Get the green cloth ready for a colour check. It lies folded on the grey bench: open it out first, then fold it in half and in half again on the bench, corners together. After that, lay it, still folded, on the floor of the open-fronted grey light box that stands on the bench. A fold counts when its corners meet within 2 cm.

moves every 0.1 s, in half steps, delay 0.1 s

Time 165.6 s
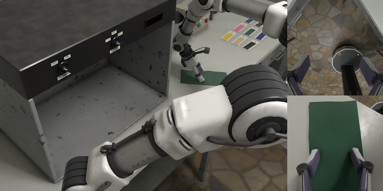C541 R572731554557582493487500401064e565616530 L474668320500600500494500600096e541571324

R525498492498536500500
R527498492500538500500
R527498492500536500500
R526498490498532500500
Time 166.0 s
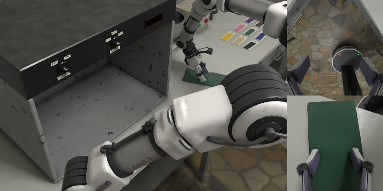C541 R576731553553582479464500407064e569617532 L474668321500600500494500600096e541571324

R526498490498530500500
R524498490500524500500
R523498493500518500500
R521498491498512500500
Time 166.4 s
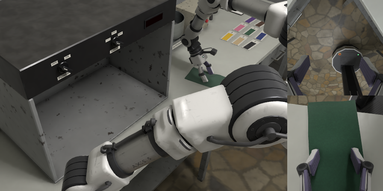C541 R581731552549582470447500415064e574617535 L474668321500600500494500600096e541571324

R519498494498508500500
R517498494
R515498494500502500500
R513498493
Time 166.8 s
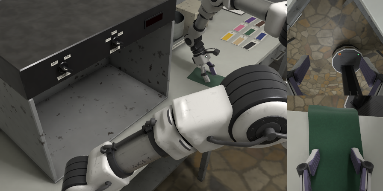C541 R584731551547582467443500418064e577617537 L474668321500600500494500600096e541571324

R513498495
R509498496
R507498496
hold
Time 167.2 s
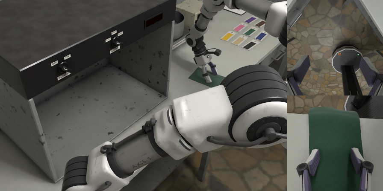C541 R585731551547582467443500418064e579616538 L474668320500600500494500600096e541571324

hold
hold
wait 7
R503498497498502500500
R503498497498506500500
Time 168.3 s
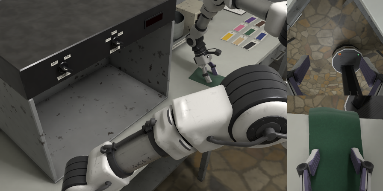C541 R585731551547582467443500418064e579616538 L474668321500600500494500600096e541571324

R503498497500510500500
R503498497500512498500
R503498497498514499500
R503498497498514500500
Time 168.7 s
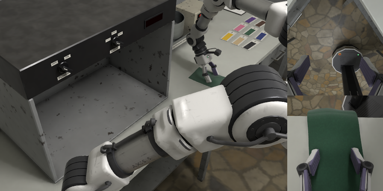C541 R585731551546581465439500421064e579617538 L474668321500600500494500600096e541571324

R503498497500512500500
R503498497500510500500
hold
hold
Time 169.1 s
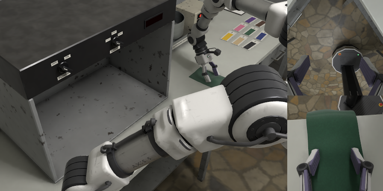C541 R585731551543581460431500427064e580618538 L474668321500600500494500600096e541571324

R506488492499498496500
R511478487500494490500
R516476480500488482500
R521480477500484473503
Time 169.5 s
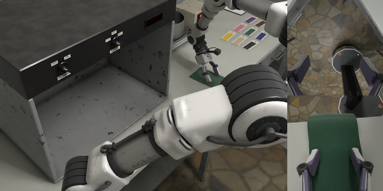C541 R586729550546579460432502427064e580617539 L474668321500600500494500600096e541571324

R523482476503482469500
R522480480507480468500
R521478485509478469500
R522478491512478471500
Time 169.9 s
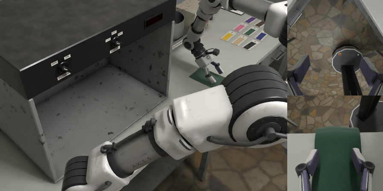C541 R590726546565569468443517419067e574617535 L474668320500600500494500600096e541571324

R526480496516478474500
R525482500519476475500
R521484503519474477503
R522484505518472479500
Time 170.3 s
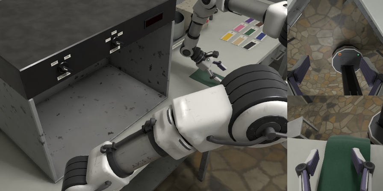C541 R595722545581557487462535414067e567617531 L474668321500600500494500600096e541571324

R522486507518470481500
R525488509519470483500
R525490511519470485500
R527490510519470485500
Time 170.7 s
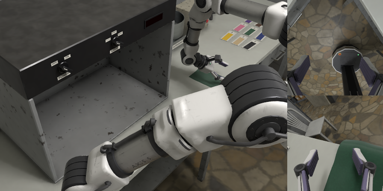C541 R599720547588546511485550414070e562618527 L474668321500600500494500600096e541571324

R527490512517468486500
R527490512516468488504
R530490514516466490500
R532492513514466491505
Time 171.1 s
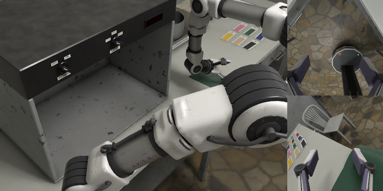C541 R604718550587534536509560421070e558621524 L474668321500600500494500600096e541571324

R534492513512464491500
R533492511511464493500
R531494509509464496500
R530496507509462496500
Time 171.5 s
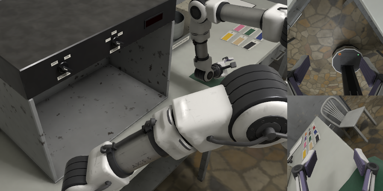C541 R610717553577525559531566432075e557626522 L474668321500600500494500600096e541571324

R530496503505462497500
R527498500504462499503
R523500495500462502500
R521504491499462504500
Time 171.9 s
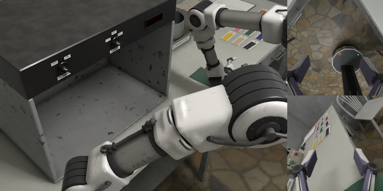C541 R616717554558520579549568446076e557633520 L474668321500600500494500600096e541571324

R513506485494462510500
R509508475491464512500
R501510467489466513500
R497514460487468515500
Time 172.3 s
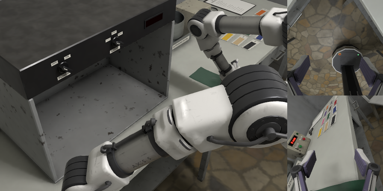C541 R619718551534526590558569458078e557641517 L474668321500600500494500600096e541571324

R492516455484472518500
R490516449480476521500
R489516443476478522500
R488516439474480522500
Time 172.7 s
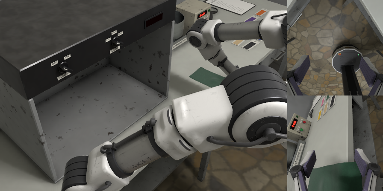C541 R617722542511539592558572462078e556649512 L474668321500600500494500600096e541571324

R488516441476482522500
R488520447476486520500
R483534471485490514500
R479548497493496506500
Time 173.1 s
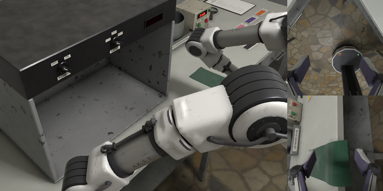C541 R614725532495553585552574458078e555655506 L474668321500600500494500600096e541571324

R476550512
R479538515
R488520511
hold
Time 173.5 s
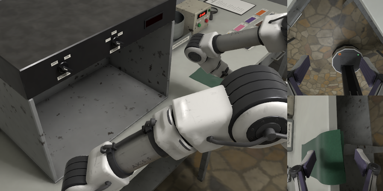C541 R609735532490556582550574455078e554658502 L474668321500600500494500600096e541571324

hold
hold
hold
hold
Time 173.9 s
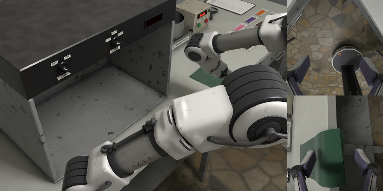C541 R609736532490557582550574455078e554658502 L474668321500600500494500600096e541571324

R500502500
hold
hold
hold
R497502503500500502508
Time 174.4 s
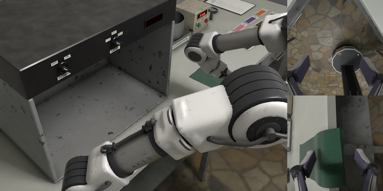C541 R608737532490557582550574455078e554658502 L474668321500600500494500600096e541571324

R490506509502498501512
R483508516
R478508520
R476504522
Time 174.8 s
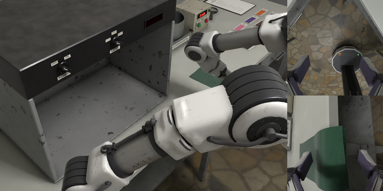C541 R606738535489556582550574456090e554658502 L474668321500600500494500600096e541571324

R480498519500502500492
R486490509
R494484499500500500476
R506482488
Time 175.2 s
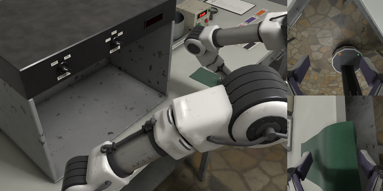C541 R601738538490556582550574456090e554652506 L474668321500600500494500600096e541571324

R514482482500500502462
R520482479
R518482479500500502482
R516484482
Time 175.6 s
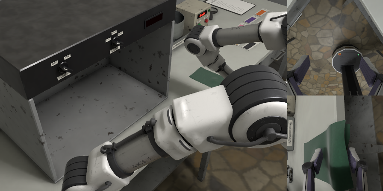C541 R604734535490556582550574456048e554652506 L474668320500600500494500600096e541571324

R515484484500500500483
R513486487
R510488489500500500490
R507490494500500500490
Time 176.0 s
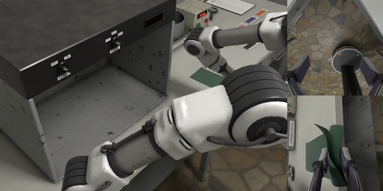C541 R606731532490556582550574455024e553653505 L474668321500600500494500600096e541571324

R501492498500500500490
R500496500502500500490
R500500500502500500490
R502502500500500500493
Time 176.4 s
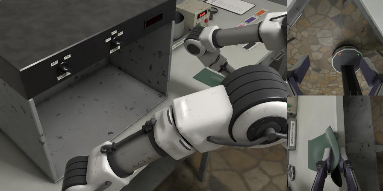C541 R606730532490556582550574455014e553653506 L474668321500600500494500600096e541571324

R502502500500500500494
hold
hold
hold
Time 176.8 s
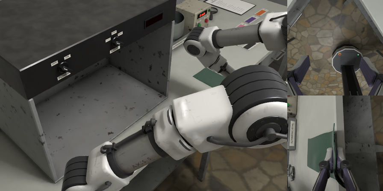C541 R606731532490556582550574456005e553653505 L474668321500600500494500600096e541571324

hold
hold
R501498498
R501496498
hold
R502496500
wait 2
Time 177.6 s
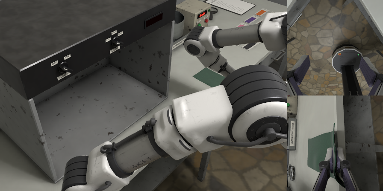C541 R606730532490556582550574456005e553653506 L474668321500600500494500600096e541571324

hold
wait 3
R500492500491500496500
R499488502483504488500
R497480505479506480495
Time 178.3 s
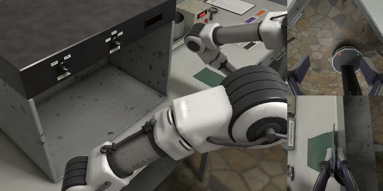C541 R606729532491559580551571453004e554651508 L474668320500600500494500600096e541571324

R495476505478506474500
R491466506481502470500
R488464509484498467500
R487466513488498466500
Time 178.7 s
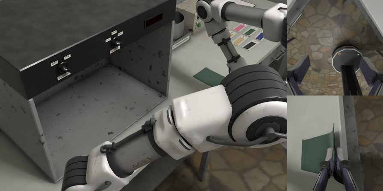C541 R604725533505569572560555442003e565628528 L474668321500600500494500600096e541571324

R485472516490500465500
R485478516490500465500
R485482516490502465500
R485484516488504466500
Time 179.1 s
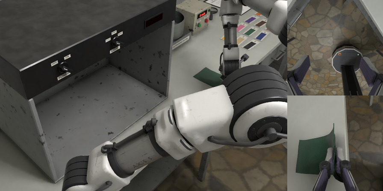C541 R601719537525572564572530438003e588614542 L474668321500600500494500600096e541571324

R485486516486506464500
R487488515482506467500
R487488515481506470500
R487490515477506472500
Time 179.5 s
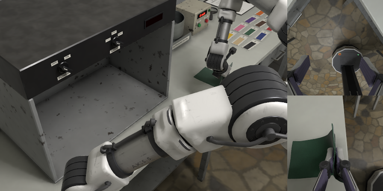C541 R597717540545571555574505433003e593611543 L473668321500600500494500600096e541571324

R486492518474508475500
R484494518470508478500
R484494520469508481500
R484496520466506485500
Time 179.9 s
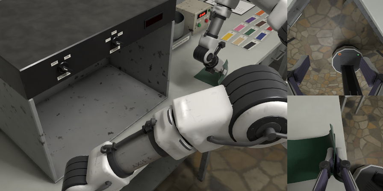C541 R594717544560571538569479431003e593608543 L474668321500600500494500600096e541571324

R483498523465506492500
R479502525464504496500
R478506528465502498500
R476510528469500501500
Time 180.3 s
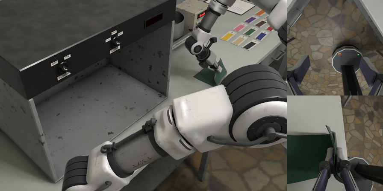C541 R589717549565574517564458436003e592607543 L474668321500600500494500600096e541571324

R475512524476498503500
R485506514
R495500505497498503500
hold
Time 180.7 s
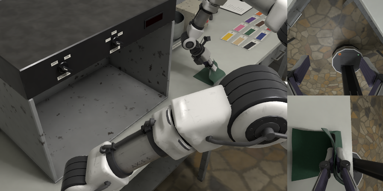C541 R585720554564576507565450443003e583607540 L473668321500600500494500600096e541571324

hold
hold
hold
hold
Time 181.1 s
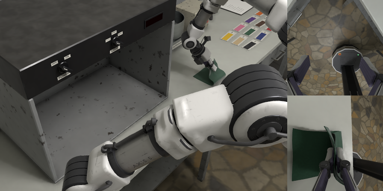C541 R585720554564577507566451443003e584607540 L474668321500600500494500600096e541571324

R503494497
R505494497
hold
hold
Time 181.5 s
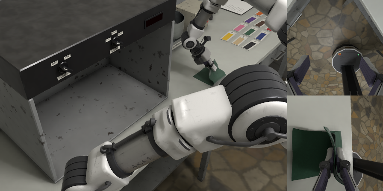C541 R585720553564577507566451443003e584607540 L474668321500600500494500600096e541571324

hold
R494504508495498495500
R488512517491498488500
R481518523487498480500
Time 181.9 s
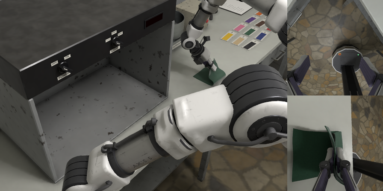C541 R584720555566575505565447445003e581607539 L474667321500600500494500600096e541571324

R479522523485498479500
R482524519483498481500
R489520513485498487510
R499508504490498494507
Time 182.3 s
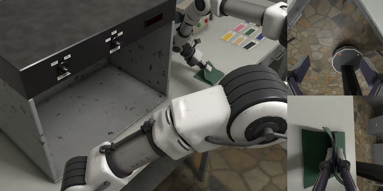C541 R580726560576565498556433452003e562620528 L473668321500600500494500600096e541571324

R507496496498498499516
R510490491
R508488492
hold
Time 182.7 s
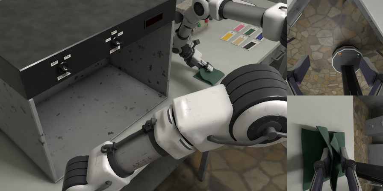C541 R581726559577564497556431454020e561624526 L474668320500600500494500600096e541571324

R503494497
hold
hold
hold
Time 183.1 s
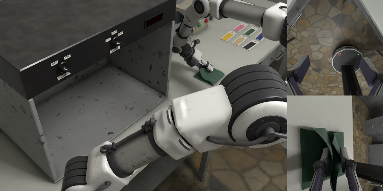C541 R581725559577564497556431454020e561622526 L474668321500600500494500600096e541571324

hold
hold
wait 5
R507494494500502500512
R510490491500502500524
